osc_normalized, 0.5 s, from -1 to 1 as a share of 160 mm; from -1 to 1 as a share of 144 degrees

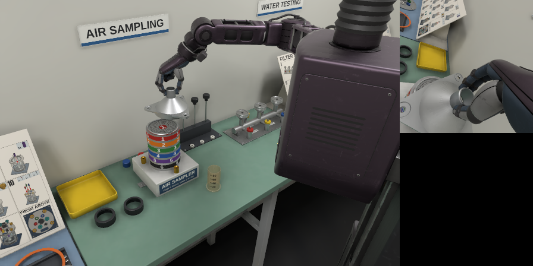R 517 -230 1094, 0 0 -100, 86 51 0, 23, tips 13 22 104, 20 57 105, 5 58 105, -8 35 47, -19 35 42. Base. Camera 47 478 1487, 39 -75 -54, -88 -47 1

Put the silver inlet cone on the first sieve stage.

[0.082, 0.154, -0.140, 0.000, 0.002, -0.004, 0.81, 0.000, 0.000, 0.000, 0.000, 0.000, 0.000, 0.000, 0.000, 0.000, 0.000, 0.000, 0.000, 0.000, 0.000, 0.000, 0.000, 0.000, 0.000]
